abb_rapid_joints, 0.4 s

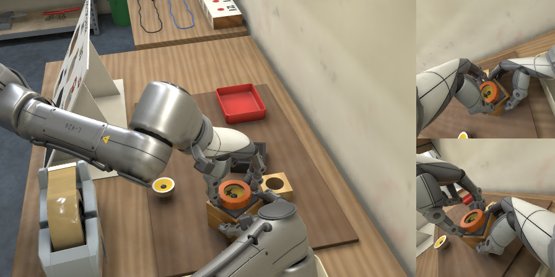R joints 26 2 -28 57 84 -43 -12, 574 107 49, -36 79 -50, 91 41 0, 66, tips 12 10 134, 25 91 135, 7 92 135, -11 92 131. L joints 16 17 -48 96 -12 -79 70, 568 117 100, 1 1 -100, -96 -26 -1, 56, tips 13 -14 134, 26 -87 136, 7 -87 136, -11 -46 60. Torso joints 942. Base. Camera 341 -431 668, 25 75 -61, 93 -35 -5
T_ROB_R: MoveAbsJ [26.4,2.5,-27.9,56.5,84.1,-43.3,-12.1], vmax, fine, tool0;
T_ROB_R: g_MoveTo 65.6;
T_ROB_R: Set_thumb [11.9,9.8,133.8];
T_ROB_R: Set_index [24.9,91.2,135.1];
T_ROB_R: Set_middle [6.8,91.9,135.3];
T_ROB_R: Set_ring [-11.0,92.2,131.5];
T_ROB_L: MoveAbsJ [16.2,17.5,-48.4,96.2,-11.7,-79.5,70.4], vmax, fine, tool0;
T_ROB_L: g_MoveTo 56.4;
T_ROB_L: Set_thumb [12.6,-14.1,134.0];
T_ROB_L: Set_index [26.1,-86.7,135.7];
T_ROB_L: Set_middle [6.6,-86.7,136.0];
T_ROB_L: Set_ring [-10.7,-46.3,60.2];
Set_torso [941.6];
Set_base [0.0,0.0,0.0];

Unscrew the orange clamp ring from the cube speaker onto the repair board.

T_ROB_R: MoveAbsJ [26.6,2.3,-27.7,55.8,84.3,-43.3,-12.8], vmax, fine, tool0;
T_ROB_R: g_MoveTo 50.7;
T_ROB_R: Set_thumb [13.9,54.7,122.8];
T_ROB_R: Set_index [22.9,65.1,131.2];
T_ROB_R: Set_middle [6.5,78.0,133.1];
T_ROB_R: Set_ring [-11.4,85.2,131.3];
T_ROB_L: MoveAbsJ [24.9,36.5,-59.2,101.7,18.3,-50.9,36.5], vmax, fine, tool0;
T_ROB_L: g_MoveTo 73.7;
T_ROB_L: Set_thumb [11.4,-5.8,133.2];
T_ROB_L: Set_index [26.0,-95.4,135.7];
T_ROB_L: Set_middle [6.5,-97.0,135.0];
T_ROB_L: Set_ring [-10.7,-44.0,68.6];
